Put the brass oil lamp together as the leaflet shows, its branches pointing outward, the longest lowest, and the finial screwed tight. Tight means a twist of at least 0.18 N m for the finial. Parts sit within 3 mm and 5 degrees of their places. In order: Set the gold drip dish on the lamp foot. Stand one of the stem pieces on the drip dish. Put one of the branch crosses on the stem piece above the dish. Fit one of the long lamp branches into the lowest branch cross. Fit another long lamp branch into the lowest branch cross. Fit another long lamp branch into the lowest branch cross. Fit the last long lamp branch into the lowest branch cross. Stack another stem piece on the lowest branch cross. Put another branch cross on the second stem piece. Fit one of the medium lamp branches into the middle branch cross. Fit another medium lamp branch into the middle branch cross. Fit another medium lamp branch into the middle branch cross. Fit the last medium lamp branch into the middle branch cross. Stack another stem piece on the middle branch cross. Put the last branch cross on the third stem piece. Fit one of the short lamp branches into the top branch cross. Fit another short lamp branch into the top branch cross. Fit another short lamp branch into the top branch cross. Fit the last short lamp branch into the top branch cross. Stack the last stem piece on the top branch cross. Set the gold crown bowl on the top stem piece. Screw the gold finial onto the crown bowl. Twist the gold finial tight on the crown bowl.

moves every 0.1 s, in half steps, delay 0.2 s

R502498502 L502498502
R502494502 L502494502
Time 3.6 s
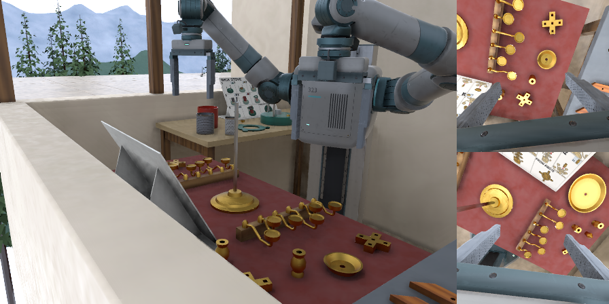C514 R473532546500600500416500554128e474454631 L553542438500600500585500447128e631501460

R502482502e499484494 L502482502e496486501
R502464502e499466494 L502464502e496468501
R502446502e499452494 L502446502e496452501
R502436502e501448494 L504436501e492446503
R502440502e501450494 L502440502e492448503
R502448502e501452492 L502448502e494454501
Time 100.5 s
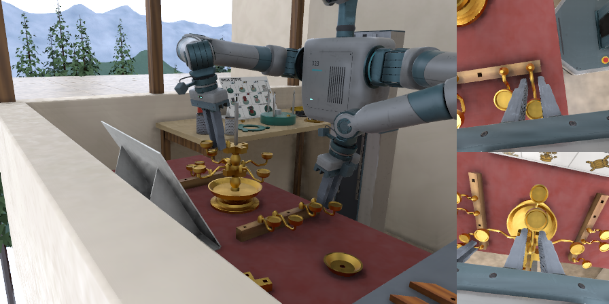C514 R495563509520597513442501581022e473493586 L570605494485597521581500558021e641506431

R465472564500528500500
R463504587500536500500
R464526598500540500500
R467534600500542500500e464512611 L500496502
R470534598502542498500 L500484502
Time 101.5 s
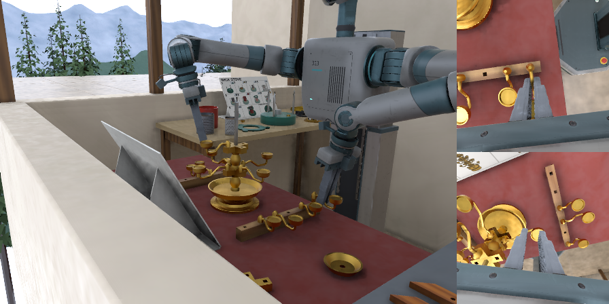C514 R480567544524597501493500600022e461493628 L570596494485597521581500559006e643501431

R483534575502540500500 L442426519500464498500
R484534569502542498500 L435446522500458498500
R490534564500542498500e507512576 L433460524500456500500
R493534560500542500500 L433464524498456502500
R500532553500542500500 L435464526498456502500e417470513
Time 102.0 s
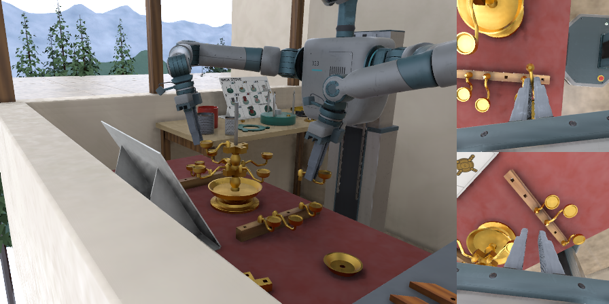C514 R476574559524597494523500597022e461497645 L559582497481597517565499576006e634494431

R505534546500542500500 L439464525500454500500e414470519
R509534535500540498500 L441464527500454500500e415468523
R512534528500540498500 L444464529500456500500e415470527
R514534526500542498500 L446464530500456500500e417470529
R516532524500542500500 L448464532500456500500e418470533
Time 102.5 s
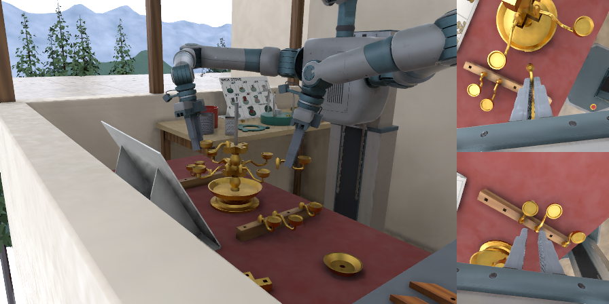C514 R477583570521597486556500583022e464501663 L543573503476597507531500595006e611486436

R518534524500540500500 L453464535500454500500e420470534
R517536522500538500500 L457464537500454500500e421470540
R513540518500530500500 L462464540500456500500e425468542
R510540513500522500500 L466466542500456500500e428466545
R507528507500512500500 L470464545500456500500
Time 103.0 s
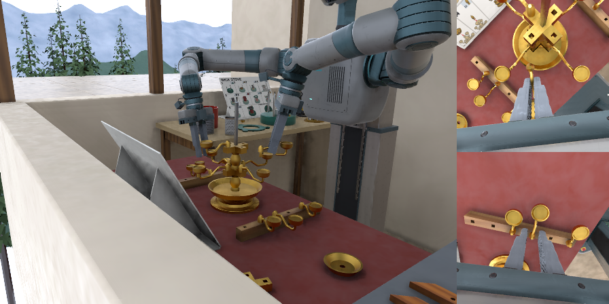C514 R480592575516597480578499562022e466504670 L532566511476597499495500600006e593478444

L475464548500454500500
L480464552500454500500
L480466552500456500500
L479470548500458500500
L478478542500460500500
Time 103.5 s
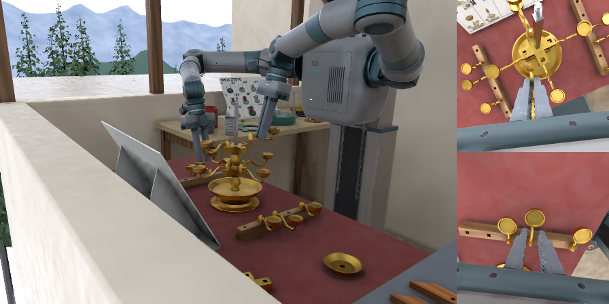C514 R480595576515597480582499558022e466506671 L525558522478597490461500592006e577470456

L478502526500470500500
L479522509500482500500e469510521
L486524498
L495514497
hold
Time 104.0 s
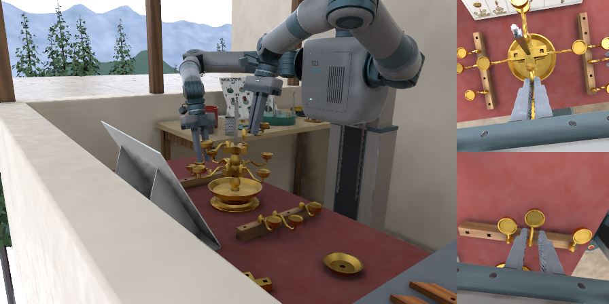C514 R480595576515597480582499558022e466506671 L520559527481597486442501582006e568468464

hold
hold
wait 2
R504498497 L504498497
L505498495
R504496497
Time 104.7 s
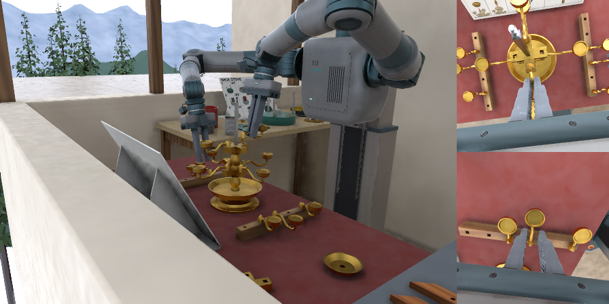C514 R480595576515597480582499558022e466506671 L519560527481597486442501582006e568469464

R504496497
hold
hold
hold
hold
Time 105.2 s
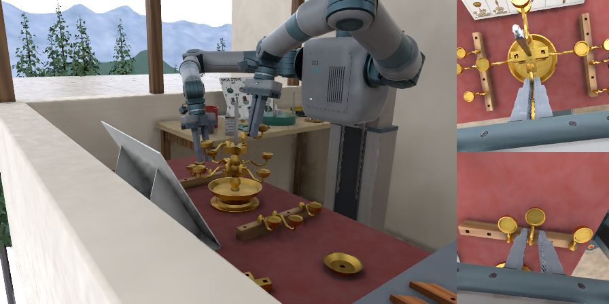C514 R480595575515597480582499558022e466506671 L520560527481597486442501582006e569469464

L504500501500500502500
L504504501
L504508501
L502512502
L502512500
L504512499
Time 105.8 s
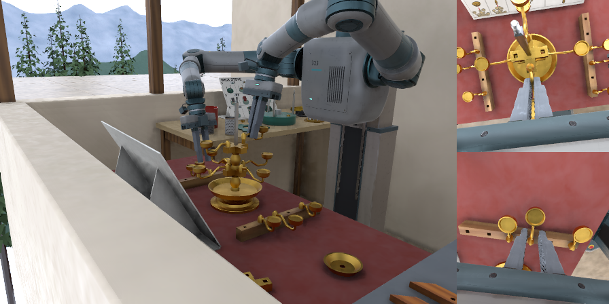C514 R481595575515597480582499558022e466506671 L520561527480597486442500582006e568470464

L504512499
L504512499
L502512500
L502510500
hold
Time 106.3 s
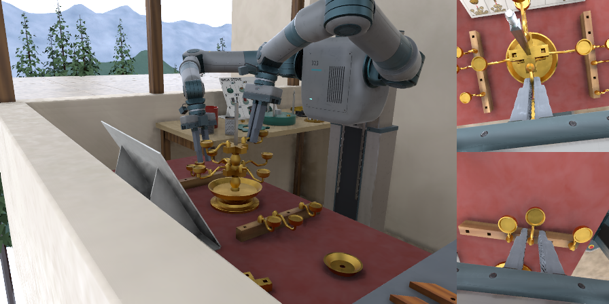C514 R480595575515597480582499558022e466506671 L520564527480597486442500582006e567472463

hold
hold
L502498500
hold
hold
hold
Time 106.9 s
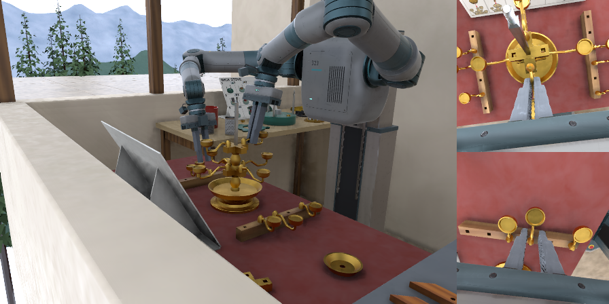C514 R480595575515597480582499558022e466506671 L520565527480597486442500582006e567473463

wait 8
R503514495 L502498500500500500516
R507530493
R508542489498500500500
R508540489
R509532491
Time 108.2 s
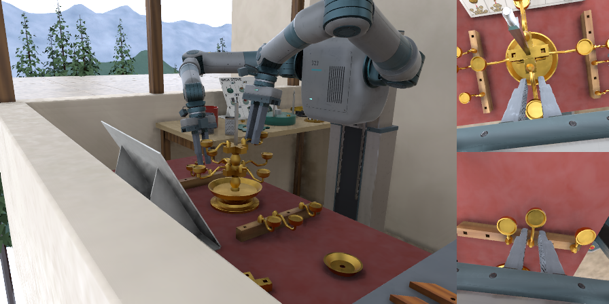C514 R481600574515597479582499558022e465508669 L520565527480597486442500582022e567473464

R507524495 L504496501
L509478503
R504504499500500502478 L515458504498502500500
R502498500 L519440495498512500500
L526434482500522500500
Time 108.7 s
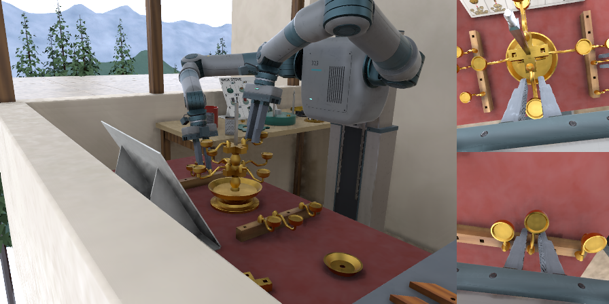C514 R482605573515597479582500558022e465511667 L520563527480597486442500582022e567472464

R502498500500500500500 L525452462502532500500
L522478448500540500500
L517498441500544500500e574520438
R502496500 L517504441500544500500
R502484500 L517508441500544500500
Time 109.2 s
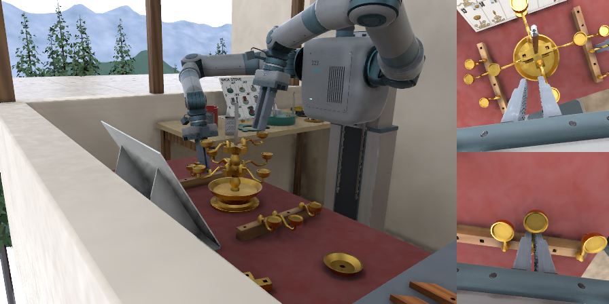C514 R482605573515597479582500558006e465511667 L525553519477597491465500594022e582468454

R502468500 L519510440500544502500
R502450498 L519514438500544502500
R503438495e498466502 L519518438500544502500
R506418487 L519522438500544500500
R511402478 L519526440500546500500
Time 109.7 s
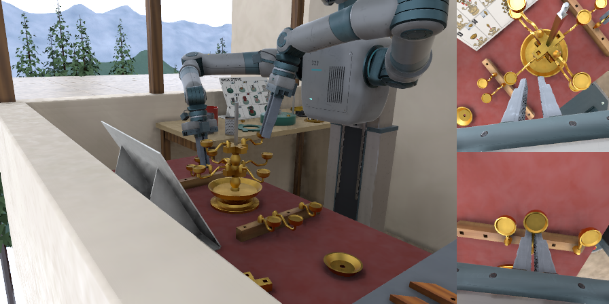C514 R482599573515597479582500558006e465509668 L528555507475597499496500600022e596474444

R518396461 L519532440500546500500e566540470
R524398448 L521538440500546500500
R527404435 L519544440500544502500
R529410427502500500500 L521552440500544502500
R531416423e489448413 L519562440498544502500
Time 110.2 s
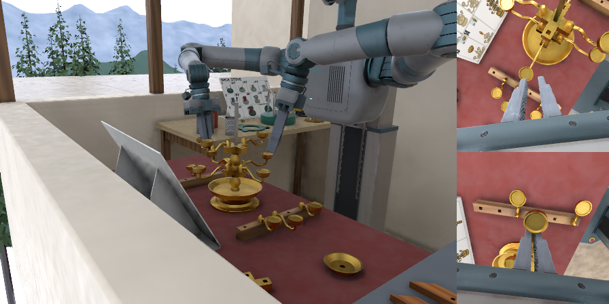C514 R485578565515597479582500558006e464499664 L532562493476597508531500595022e613484436

R534420418e492448408 L521568440498546500500
R535428412e497452399 L519572440498546500500
R538440407500500502500e500458393 L519574440500544500500
R537458407 L521578440500544500500
R535478414 L520578444500542502500
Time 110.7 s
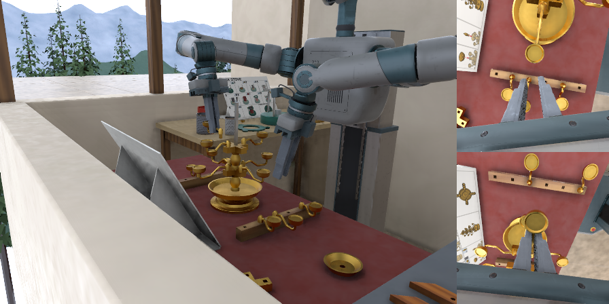C514 R493559544514597480582500558006e462486640 L537579478481597517565500576022e625497432

R531502435 L515572455498534502500
R522520458 L512562470498522500500e500530498
R511520482 L506538487498512500500e494516499
R506510497 Le492504503
hold
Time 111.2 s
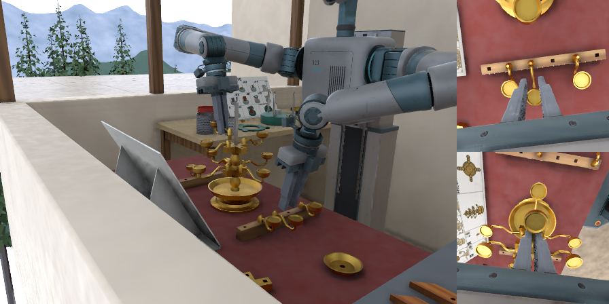C514 R499559530514597481582500558006e463484624 L540595468485597521581500558022e628505431

hold
hold
hold
hold
R499500504 L498498502
L499498504
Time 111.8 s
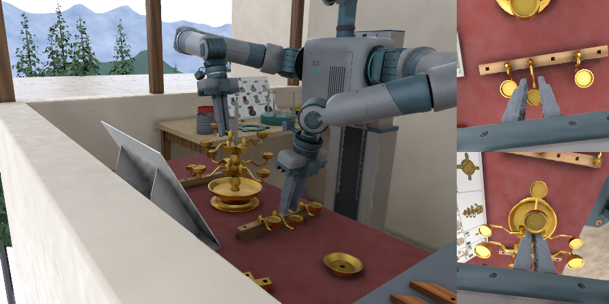C514 R499560530514597480582500558006e463485624 L540595468485597521582500558022e628505431

hold
R501498504
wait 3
R501500504500500502500
R501504506
R503508504498500502500
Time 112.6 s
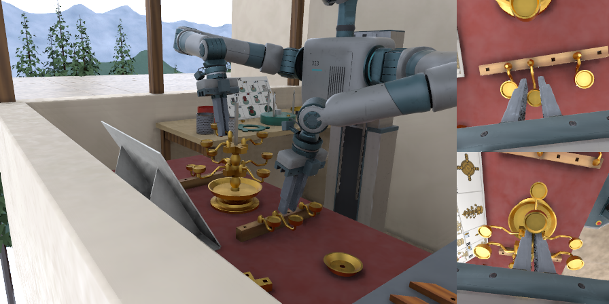C514 R499560531514597480582500558006e463485624 L540595469485597521582500558022e628505431

R503512504
R500512502
R500512502
R500512502
R501512504
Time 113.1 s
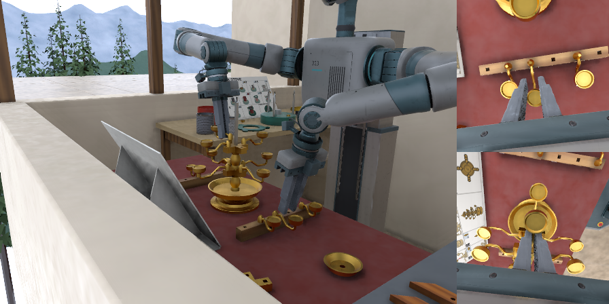C514 R499562531513597479582502558006e462486625 L540595469485597521582500558022e628505431

R501512504
R501510504
hold
hold
R500502502502500500516 L497512507
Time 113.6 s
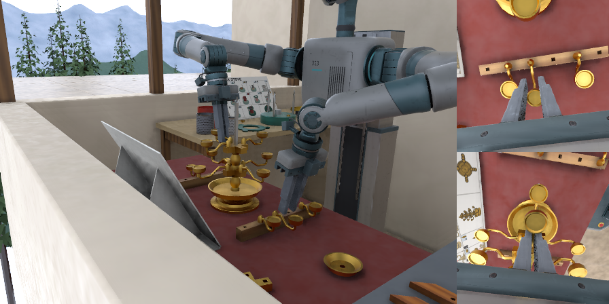C514 R499565531513597479582501558006e462488625 L540595469485597521582500558022e628505431

L494528511
L494538513
R500498502 L494538511
L495532509
R503492504 L497524509
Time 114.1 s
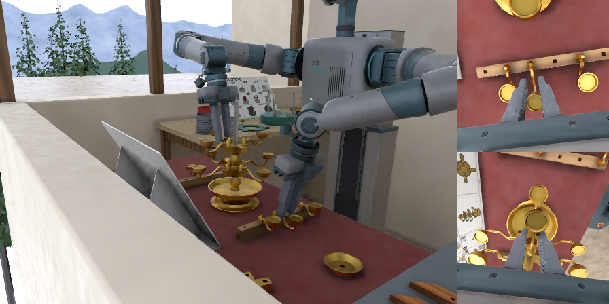C514 R499566531513597480582501558022e462488624 L539601470485597521582500558022e625508431

R499476506e503484504
R494454513 L501504504500500500478
R480432525496500499500
R466422540493500497534 L500498502
R442432555489500494500
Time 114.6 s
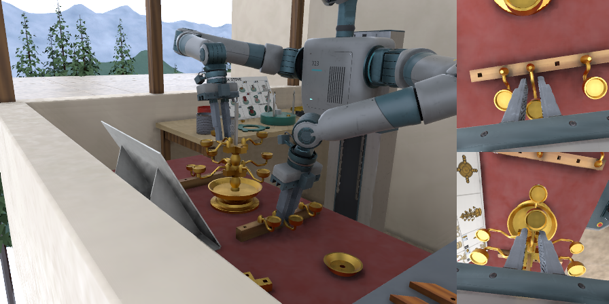C514 R498561532513597480582501558022e462484627 L538605471485597521582500558006e624510431

R425454568486500490500
R412482576484498486500e503538623
R411504578484498486500e508546618 L500496502
R412524576482500487500e513552609 L500484502
R414538574482500489500 L500468502
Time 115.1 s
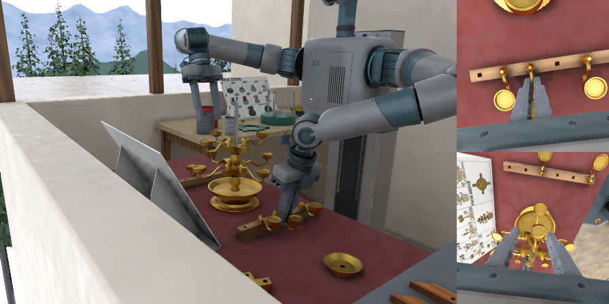C514 R483550545520593471581501558056e463488653 L538605471485597521582500558006e624510431

R416548571484500488500 L500450502
R419556569484500488500 L498438502
R423564566486500488500 L486424502e492462501
R425570564486500490500 L468410505e476454504
R427572564486500490500 L445410510e447452510
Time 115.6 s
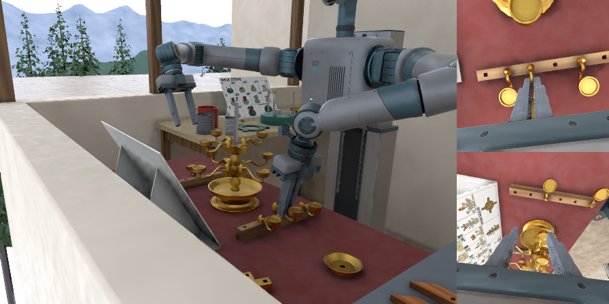C514 R465558560529587460581500558056e466499670 L538598471485597521582500558006e625507431

R427572564485500492500 L428418519
R426572562485502492500 L429422537
R428572561487502492500e505538507 L440422558
R430572561486500490500 L459422575
R436570556487500492500 L474424585
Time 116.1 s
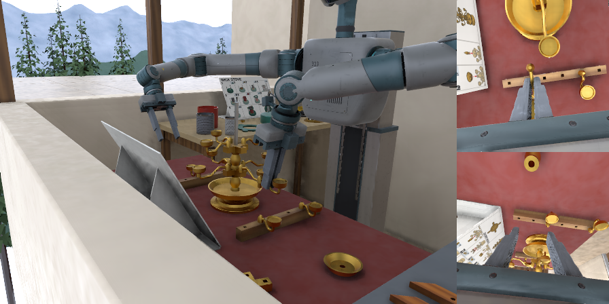C514 R447575574536579450581500558056e469511679 L526579474486597521582500558006e615497433

R452566542491500493500 L485426589500500500500
R470556527493500497500 L489430591
R486534512 L491438590500500498500
L493454584
L492484566e453480523
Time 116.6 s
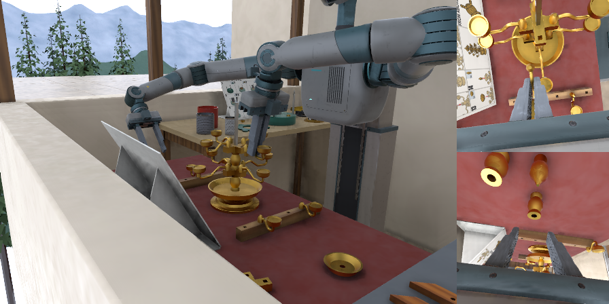C514 R433592586541571443581500559056e469521677 L518561495485597520581500558006e600485439

L490510544
L495518521
hold
R504498499
L502498500
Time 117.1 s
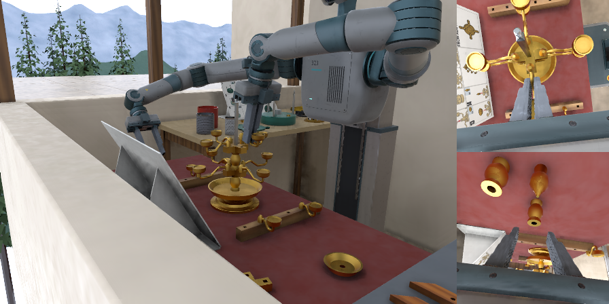C514 R433593586541571443581500558056e469521677 L516559507486597520581499558006e593483443

hold
hold
hold
R504496497 L504498497
L506498497
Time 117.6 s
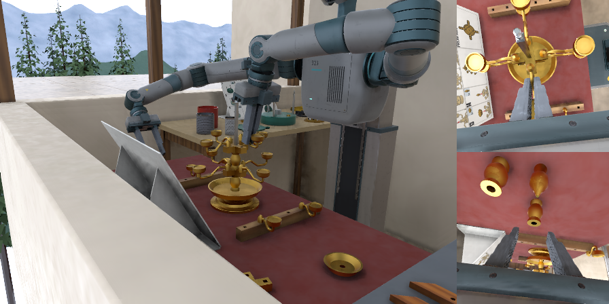C514 R433593586541571443581500558056e469521677 L516559507486597520581500558006e593483443

hold
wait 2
L504500499
L504502497498500500500
L505506495496502503500
L504508497
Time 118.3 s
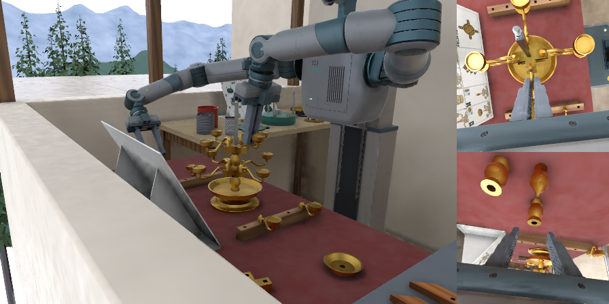C514 R433593586541571443581500558056e469521677 L516560507486597520581500558006e593483443

L504510497
L502512500
L502514500
L504512499
L504512499
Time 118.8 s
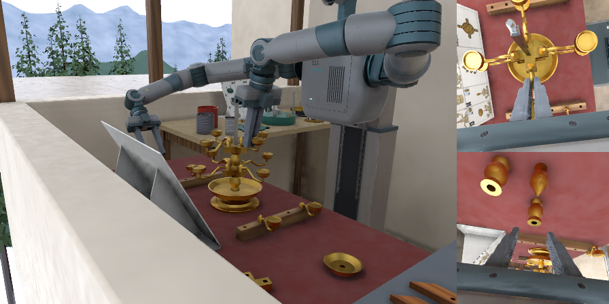C514 R433593586541571443581500558056e469521677 L516562506485597519582501557006e593484442

L504512499
L502510500
L502506500
hold
hold
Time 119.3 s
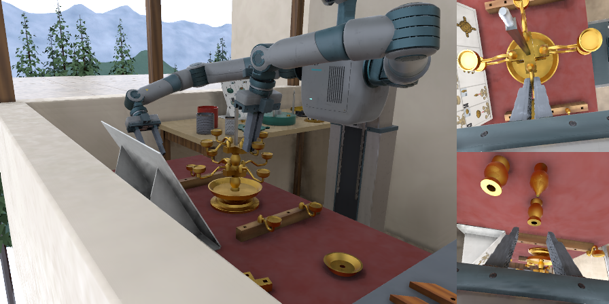C514 R433593586541571443581500558056e469521677 L516565506485597519582501557006e593486442

L502498500500500500500
hold
hold
hold
hold
hold
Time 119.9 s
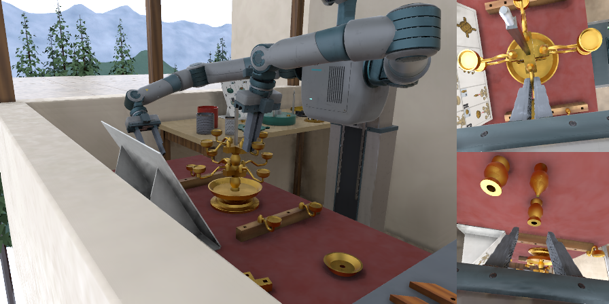C514 R433593586541571443581500558056e469521677 L516565506485597519582501557006e593486442

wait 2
R502516498 L504498499500500500516
R502534498
R502548498500502498500
R502550498
R502542498
R504530499 L502496500
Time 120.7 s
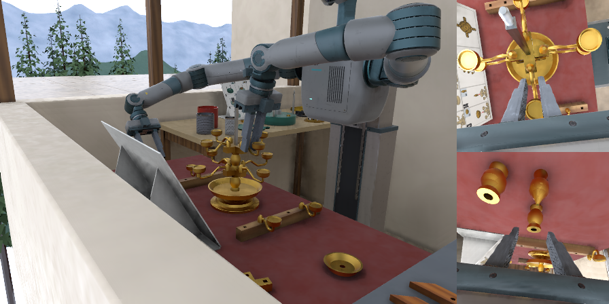C514 R433598585541571443581500558056e469523675 L516565506485597519582501557022e593486442

R504516499 L505482495
R504506499500500500460 L510464488
R502500500500500500460 L516444469502494500500
R502496500500500500460 L520436446504488501540
R502496500502500502490 L522452416507480505540
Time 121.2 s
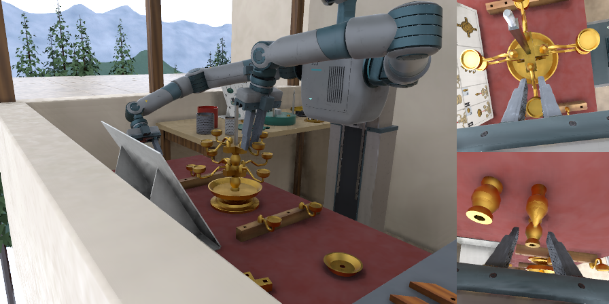C514 R433605585541570442582500558036e469527673 L517561505485597519582501557022e596483441

R504496499502500502490 L523476395509474509540e594512467
R504496499500500500490 L523498383509468509538
R502494500 L520506380510466511500
R502476500 L518512378510466511500
R504452499 L516514378510466511500
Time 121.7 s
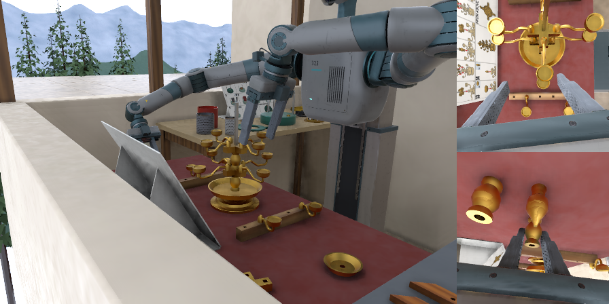C514 R433605585541571443582499558033e469527673 L521554484477595522570501572100e617486434

R507420495 L516516378508464513500
R514398488e499452518 L514520379508462513500e573532489
R529388475500502500500 L510524379506462515500e564528494
R543388463500504500500 L504530382506462515500e552530496
R555398451500504500500 L499536387506460515500e542530498
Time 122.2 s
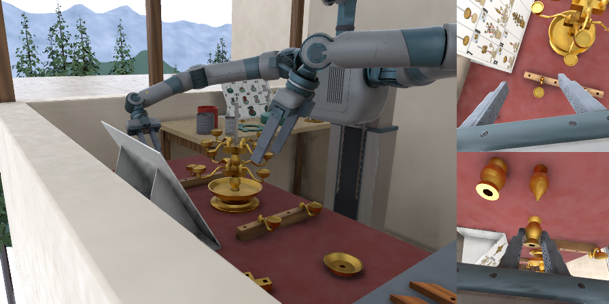C514 R434593584541571442582500558033e469521676 L524557459464591521550500587100e633493431

R564404444500504500500 L496540391504460516500
R570410439498504498500 L491548400503460518500
R571412437498506498500 L486556409503462518500
R571412437 L478566420501462518500
R571412437500506500500 L471576428501460518500
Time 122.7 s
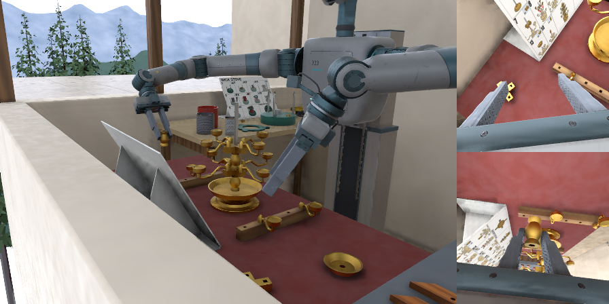C514 R448569572538571441584500554033e470510681 L523567431447584510518500598100e644501431

R571414437 L466582436499460518500
R571414437498506498500e488466472 L463584441499462518500
R571414437498506498500e487460468 L463586443496462517500
R571412437 L466586449496464517500
R573414436500504500500 L472576464496472513500
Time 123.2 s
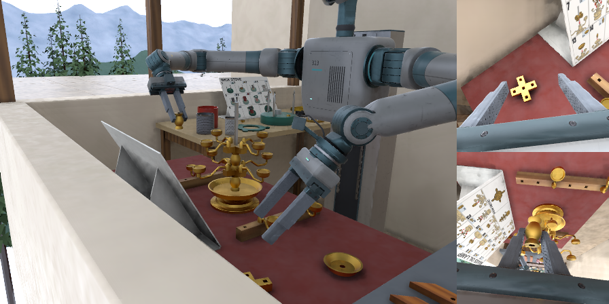C514 R462551558536571440586500551033e469504679 L517583416436577494491499600100e642508431

R571414437500506500500 L482560476497482509500e470546505
R574412438498506500500 L490536489e478526503
R572412439498506500500 L495514497498496502500e488510502
R574414438 L498500502
R573418436500504498500
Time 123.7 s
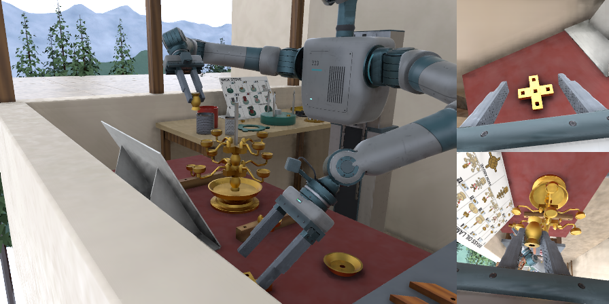C514 R480530542533571438589500546033e466491667 L512600407433571481472500596100e635519431

R577426432498504498500e495438426
R582438427498504500500
R588464424498504500500
R584488427
R568516443
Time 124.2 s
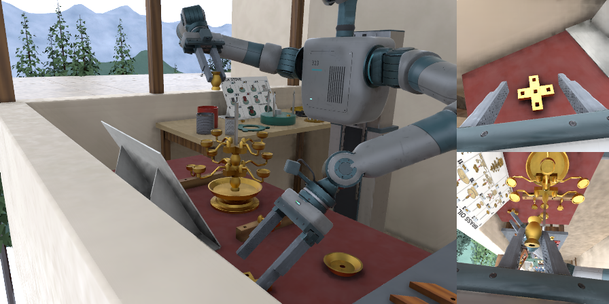C514 R497514526531571437590500543033e465478651 L512600407433571480471500596100e635519431

R545530463
R524526484
hold
hold
hold
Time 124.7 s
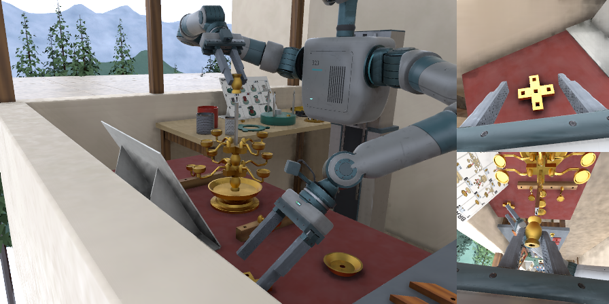C514 R509518516530571436590500543033e464476641 L512600407433571480471500596100e635519431

hold
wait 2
R499498504
R499498506 L499496504
hold
R501498504
